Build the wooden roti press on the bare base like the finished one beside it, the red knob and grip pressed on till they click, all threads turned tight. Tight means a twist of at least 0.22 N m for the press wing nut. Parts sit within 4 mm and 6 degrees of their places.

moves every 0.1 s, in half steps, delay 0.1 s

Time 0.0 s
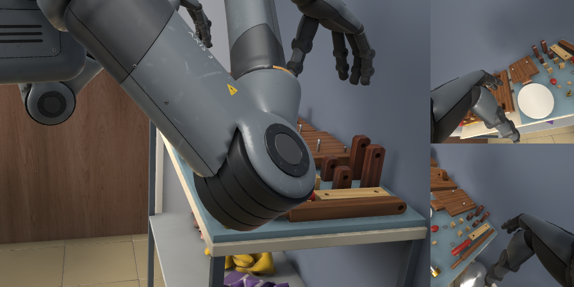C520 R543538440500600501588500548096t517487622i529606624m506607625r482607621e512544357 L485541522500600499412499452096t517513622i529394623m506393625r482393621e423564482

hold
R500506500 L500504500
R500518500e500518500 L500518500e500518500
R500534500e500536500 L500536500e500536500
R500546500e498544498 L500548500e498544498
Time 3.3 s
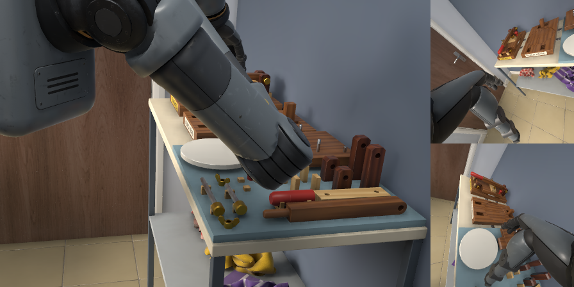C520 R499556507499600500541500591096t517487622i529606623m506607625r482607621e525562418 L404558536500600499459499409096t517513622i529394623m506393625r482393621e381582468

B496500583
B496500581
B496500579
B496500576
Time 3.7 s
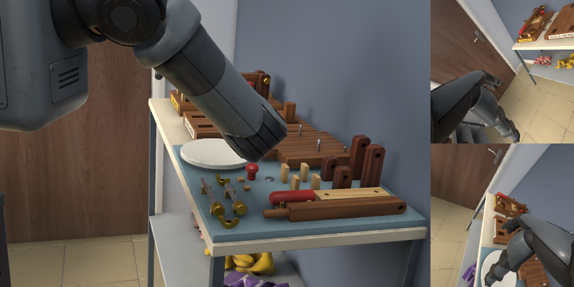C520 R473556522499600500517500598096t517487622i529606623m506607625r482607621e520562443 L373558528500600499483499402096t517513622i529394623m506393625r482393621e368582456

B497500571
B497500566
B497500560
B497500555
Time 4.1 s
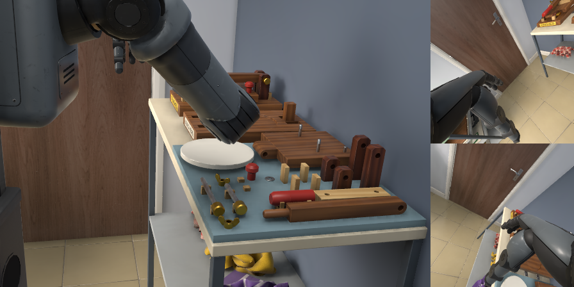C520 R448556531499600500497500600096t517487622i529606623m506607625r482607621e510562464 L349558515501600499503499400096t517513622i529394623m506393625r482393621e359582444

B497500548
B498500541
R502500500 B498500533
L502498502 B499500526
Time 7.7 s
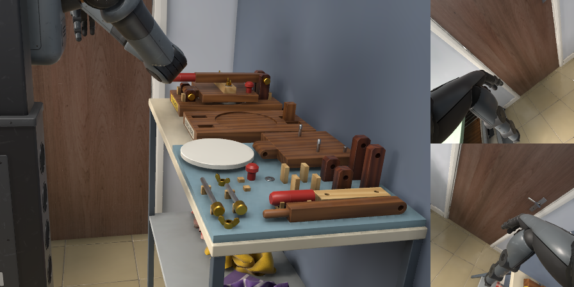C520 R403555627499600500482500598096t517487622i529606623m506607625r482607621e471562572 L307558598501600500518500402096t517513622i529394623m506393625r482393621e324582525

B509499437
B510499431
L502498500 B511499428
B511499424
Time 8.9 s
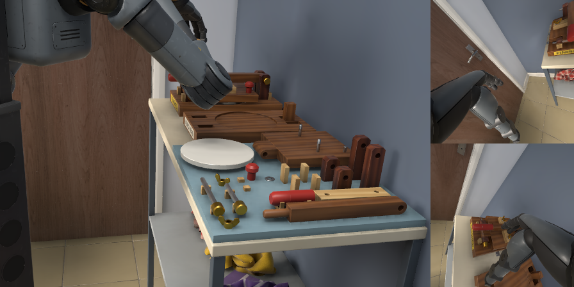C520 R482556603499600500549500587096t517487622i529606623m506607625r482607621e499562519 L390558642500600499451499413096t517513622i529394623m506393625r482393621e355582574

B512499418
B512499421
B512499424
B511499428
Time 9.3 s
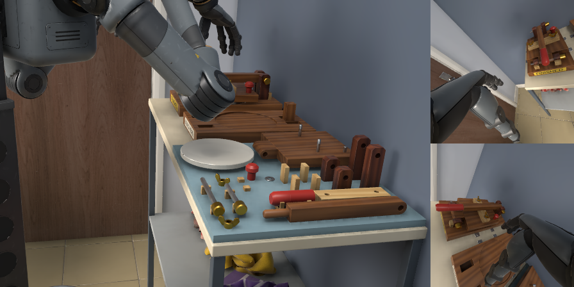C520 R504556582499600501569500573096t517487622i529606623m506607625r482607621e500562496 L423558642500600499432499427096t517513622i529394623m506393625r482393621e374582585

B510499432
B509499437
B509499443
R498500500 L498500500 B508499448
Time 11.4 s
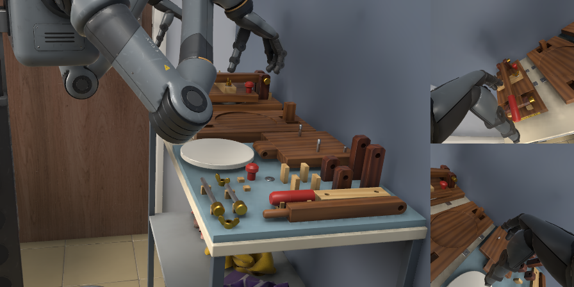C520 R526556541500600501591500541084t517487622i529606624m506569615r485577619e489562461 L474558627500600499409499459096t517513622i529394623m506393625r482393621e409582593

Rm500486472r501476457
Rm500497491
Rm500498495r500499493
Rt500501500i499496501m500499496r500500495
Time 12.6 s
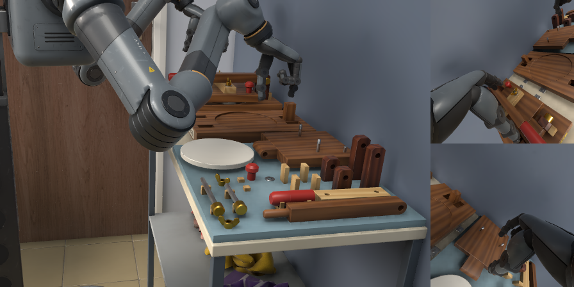C520 R542569526508600495597494525041t517503624i526578625m506544575r487540567e482562450 L499562636508600495401509514096t517513622i529394623m506393625r482393621e412576611

R543562416492524487500t500511500i499488500 L599514539497566484500
R530564412492524487500t500511500i500494500 L589512536498558486500
R519560416494522487500t500511500i500495500 L570508529500546488500
R512552423494520489500t500510500 L552506520500534490500
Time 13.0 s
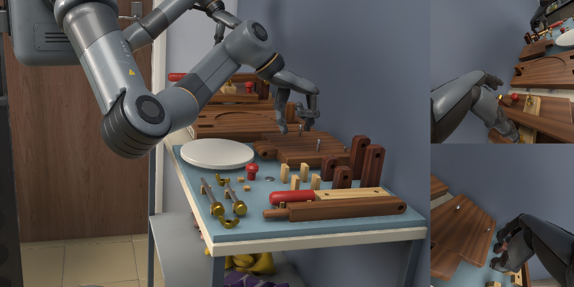C520 R551582507515598487599486509024t517514624i525566625m506544575r487540567e472562440 L519565643513598487419518556096t517513622i529394623m506393625r482393621e427564623

R507540440494516491500t500511500e470494475 L530504509501520494500
R505530457495512495500t500505500i500497499
R502516477497506496500t501512497i499486495m500500498r500500498 L500500502
R501504492t500502500i500501500m500500499r500499500
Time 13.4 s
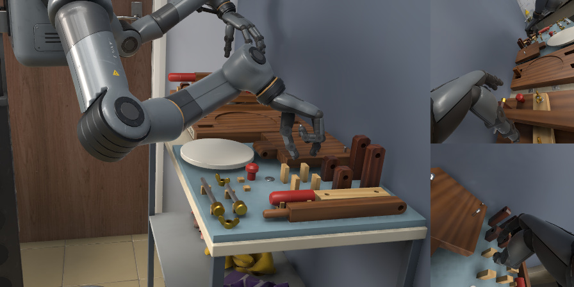C520 R553590495519597482598481499012t517525624i525562625m506544575r487540567e464561435 L525566645515598486428520566096t517513622i529394623m506393625r482393621e433556626

Rt500506499i500497499r500500499
R500500500t501516496i499489496m500500498r500500498
Rt499500501i500504501m500500501r500500501
hold
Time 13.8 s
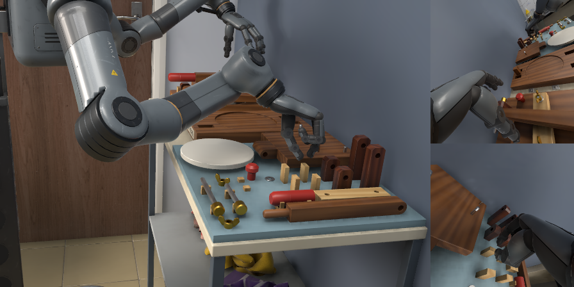C520 R553591494519596481598480499000t518537621i524552621m506544573r487540565e463561434 L524566645515598486428521566096t517513622i529394623m506393625r482393621e433557626

Rr500500502
hold
hold
R498510502500502500500
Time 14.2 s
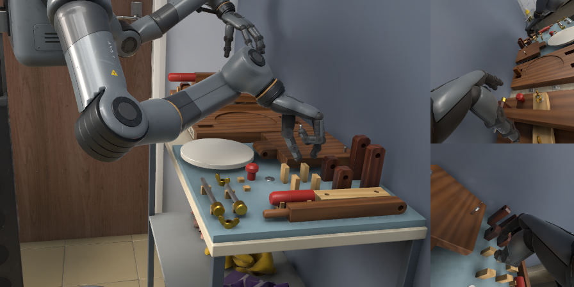C520 R553591494519596481598480499008t516529624i525563625m506544575r487540567e463561434 L524566645515598486428521566096t517513622i529394623m506393625r482393621e433557626

R499520504
R499524504
R498522502t501504500i500498500
R498518500t501507500i500496500
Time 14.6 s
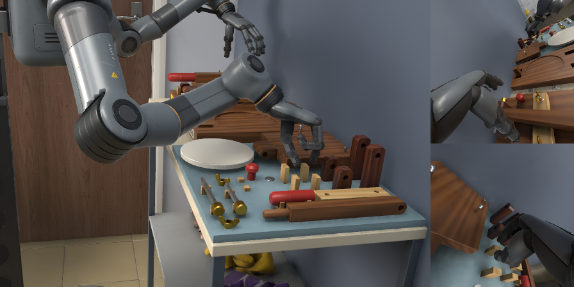C520 R552595495519596481598480498008t516529624i525563625m506544575r487540567e463562435 L524566645515598486428521566096t517513622i529394623m506393625r482393621e433557626

R500512498
Rt500506500i500496500
Rt500505500i500496500
Rt500505500i500495500
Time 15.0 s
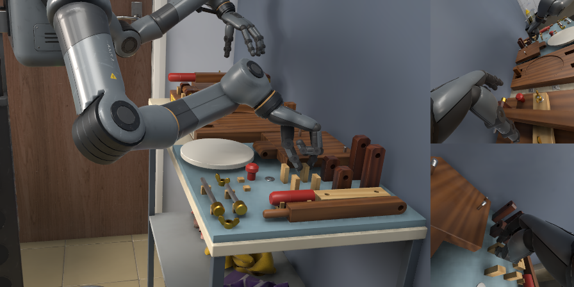C520 R552597495519596481598480498000t517536624i525559625m506544575r487540567e462563435 L524566645515598486428521566096t517513622i529394623m506393625r482393621e433557626

Rt500503499i500498499
R500500500t501506497i500494497m500500498r500500498
Rt501509496i499492496m500500497r500500497
hold
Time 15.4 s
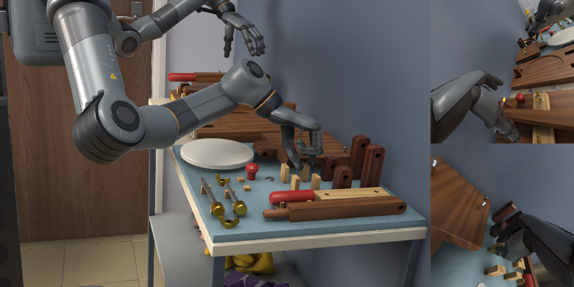C520 R552597495519596481598480498000t517537624i524558624m506544574r487540566e462563435 L524566645515598486428521566096t517513622i529394623m506393625r482393621e433557626

Ri499492497m500500497r500500497
R500496500m500500497r500500497
R500480500m500500497r500500497
R500460502m500500497r500500497
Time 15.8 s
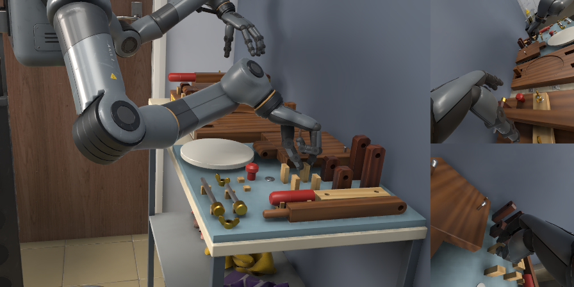C520 R552596495519596481598480498000t516538623i524558624m506544570r487540562e462563435 L524566645515598486428521566096t517513622i529394623m506393625r482393621e433557626

R498442514
R496434535t503508498m500500497r500501497
R489446571496500499500e554508544
R484464602493500497500m500500497r500501498e564514569
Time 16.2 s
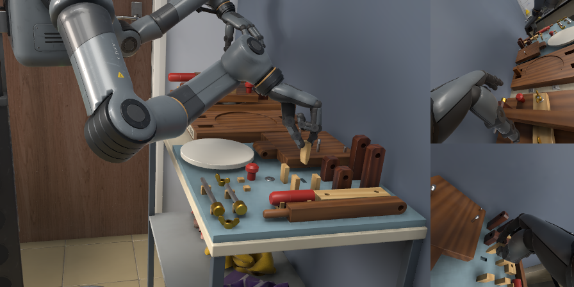C520 R552584500519596481598480498000t516538623i524557624m506544567r487541559e466562437 L524566645515598486428520566096t517513622i529394623m506393625r482393621e433557626

R482476616495500497500e563518587
R483482618495500497500m500501498r500501499e558518596
R485484618495500497500e553512601
R487484618495500497500e547504604
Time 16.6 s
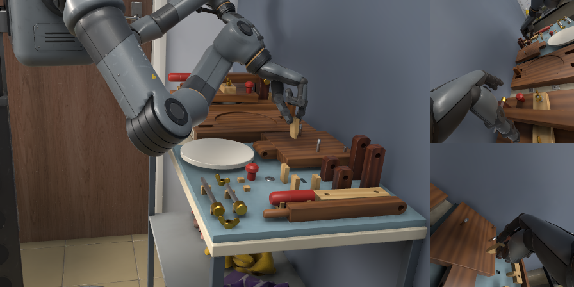C520 R548579525522595477597477499000t516538623i524557624m506545564r487542557e480566455 L524566645515598486428520566096t517513622i529394623m506393625r482393621e433556626

R493484619497498496500e544496606
R499484620497498496500
R507484618495500497500
R515484617495500497500
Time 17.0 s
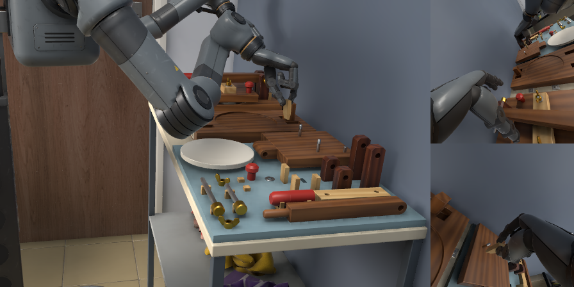C520 R548576551524593474597475500000t516538623i524557624m506545564r487542557e489565478 L524566645515598486428520566096t517513622i529394623m506393625r482393621e433557626

R521486614497498496500
R522486614497498496500
R524486614497500496500e511444606
R527488615497500496500
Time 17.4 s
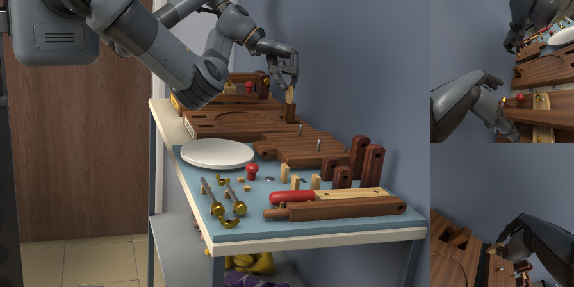C520 R552573576526592470596473501000t516538623i524557624m506545564r487542557e494558503 L524566645515598486428520566096t517513622i529394623m506393625r482393621e433557626

R528496613499498496500
R523512604499498496500e478430601
R514544563e482456562
R509570519e493488517
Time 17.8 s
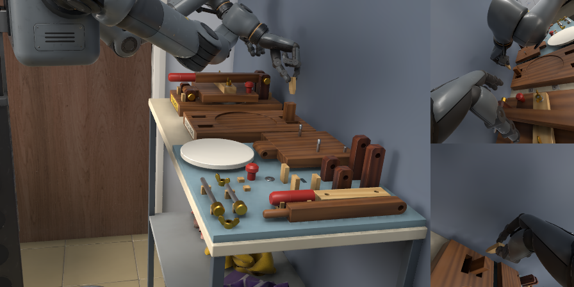C520 R557574599529590468595470502000t516538623i524557624m506545564r487542557e492543526 L524566645515598486428521566096t517513622i529394623m506393625r482393621e433556626

R506574497e501504496
R505554495e503502495
R502528498
hold
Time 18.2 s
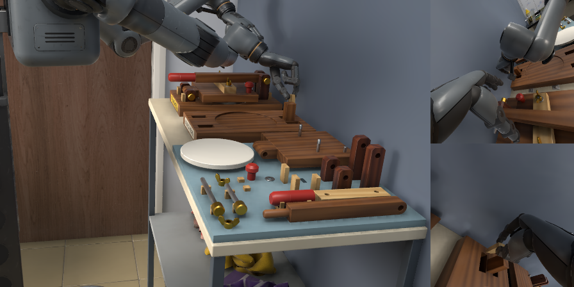C520 R558587600529590468595470502000t516538623i524557624m506545564r487542557e491541529 L525566645515598486428520566096t517513622i529394623m506393625r482393621e433556626

Rt503509497r500501499
hold
hold
hold
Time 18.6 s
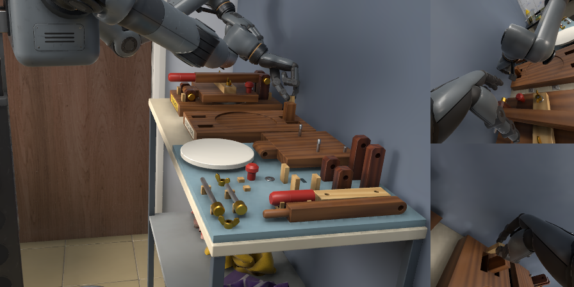C520 R558587600529591469596471502000t516538623i524558624m506545564r486543556e491541529 L524566645515598486428521566096t517513622i529394623m506393625r482393621e433556626

hold
hold
R499504496
R499506492
R499506492
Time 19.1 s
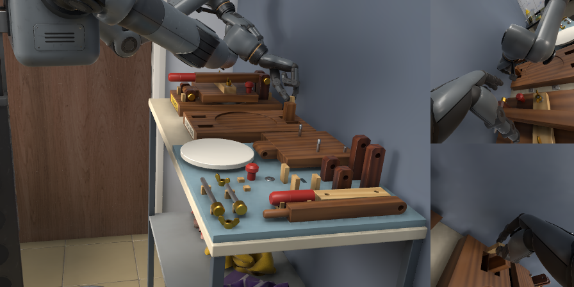C520 R558588599529591469596471502000t516538623i524558624m506545564r486543556e491542528 L524566645515598486428521566096t517513622i529394623m506393625r482393621e433556626

R499506492
R499506492500498500500
R499506492
R499506496
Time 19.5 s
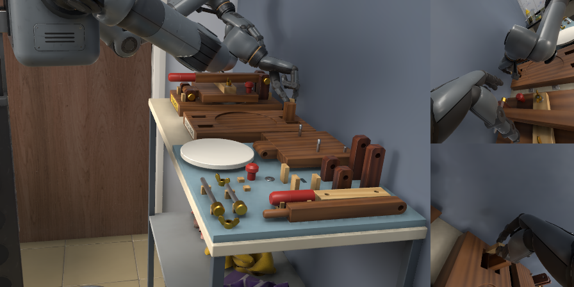C520 R558589598529591469596471503000t516538623i524558624m506545564r486543556e492543526 L524566645515598486428521566096t517513622i529394623m506393625r482393621e433556626

R502506498
R500506500
R500506500
R498504502
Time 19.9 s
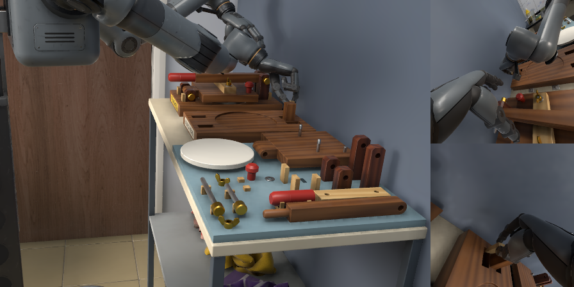C520 R558591597529591469596471503000t517538623i524558624m506545564r486543556e492544526 L524566645515598486428521566096t517513622i529394623m506393625r482393621e433556626

R499504504
R500506500505500503500
R501506496509500505500
R503508491513500504500
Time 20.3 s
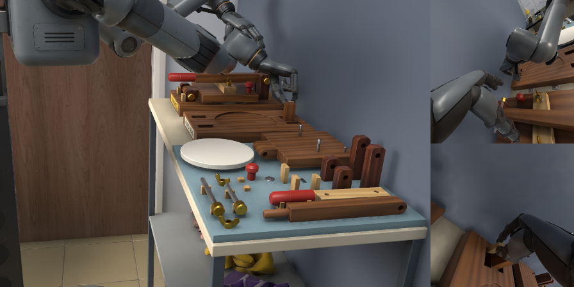C520 R557591598528592471596472503000t517538623i524558624m506545564r486543556e491544526 L524566645515598486428521566096t517513622i529394623m506393625r482393621e433556626

R502500500500500500500t504508498
hold
R499496504
hold
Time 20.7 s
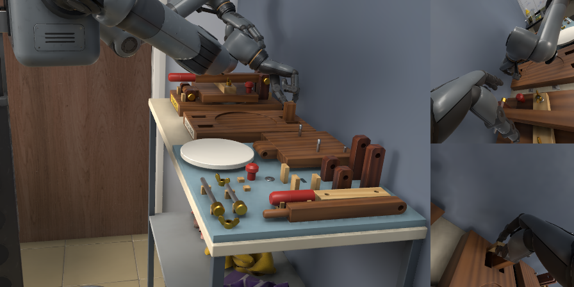C520 R558592598527592472596472502000t518538623i524558624m506545564r486543556e492544525 L525566645515598486428521566096t517513622i529394623m506393625r482393621e433557626

hold
hold
R500496498502500500500
R498492500
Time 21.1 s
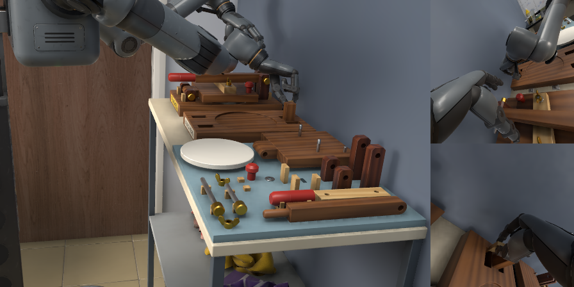C520 R558591598528592472596472502000t518538624i524558624m506545564r486543556e492544525 L524566645515598486428521566096t517513622i529394623m506393625r482393621e433556626

R498492500
R500492500
hold
hold
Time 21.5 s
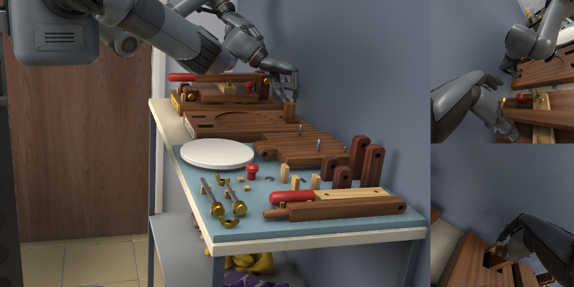C520 R557590598528592473596472502000t518538624i524558624m506545564r486543556e493544524 L524566645515598486428521566096t517513622i529394623m506393625r482393621e433556626

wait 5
R498500500t501509497
R494500503498500500500
R490502504496500499500
R490502504494500499500
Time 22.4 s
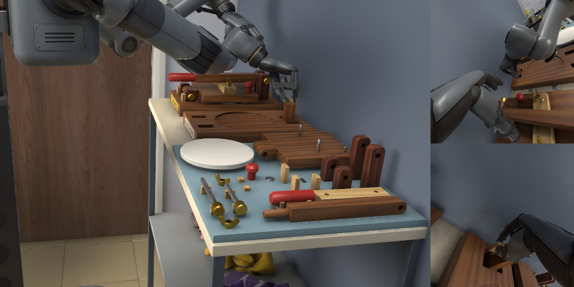C520 R557590598528592472596472502000t517538623i524558624m506545564r486543556e492544525 L524566645515598486428521566096t517513622i529394623m506393625r482393621e433556626

R492502503496500499500
R496504503
R500506500
R500506498
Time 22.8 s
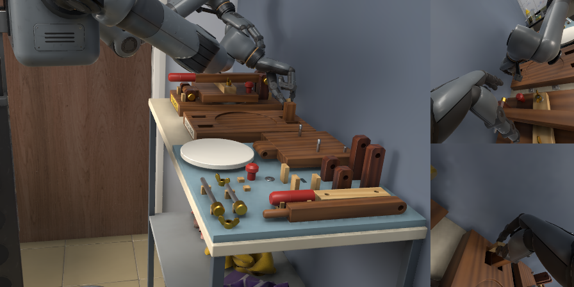C520 R555591599529591469596471503000t517538623i524558624m506545564r486543556e491544526 L524566645515598486428521566096t517513622i529394623m506393625r482393621e433556626

R500506500
R499504504
R499502504502500502500
R500504498507500503500
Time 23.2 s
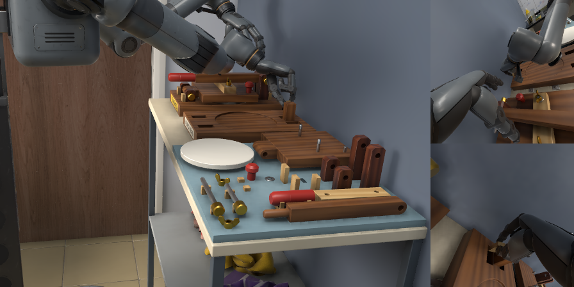C520 R555592599528591470596471503000t517538623i524558624m506545564r486543556e490544527 L524566645515598486428521566096t517513622i529394623m506393625r482393621e433556626

R503506491511500502500
R503506491512500502500
R503508493511500502500
R501508496507500503500
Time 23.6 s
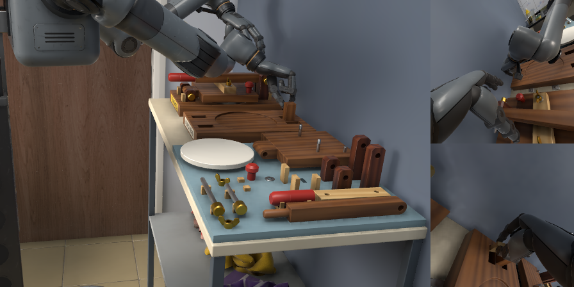C520 R556593598527593476596473501000t517538623i524558624m506545564r486543556e492546523 L524566645515598486428521566096t517513622i529394623m506393625r482393621e433556626

R503508495504500501500
R503508495
R500500500
hold
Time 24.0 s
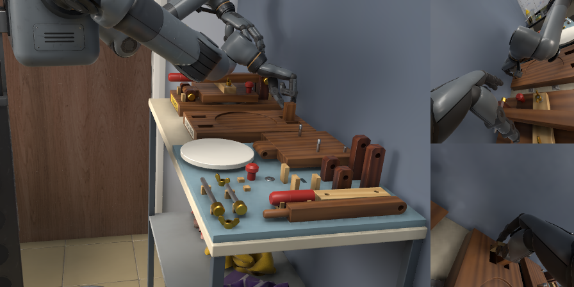C520 R556594598526594480596473500000t517538623i524558624m506545564r486543556e493547521 L524566645515598486428521566096t517513622i529394623m506393625r482393621e433556626

hold
hold
hold
Rt503508497i499491497
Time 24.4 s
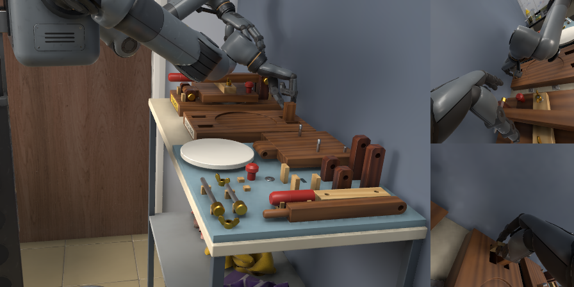C520 R556594598526594479596474500000t517538623i524558624m506545564r486543556e493547521 L524566645515598486428521566096t517513622i529394623m506393625r482393621e433557626

hold
R500504498502500502500
R501508496
R503510495502500502500
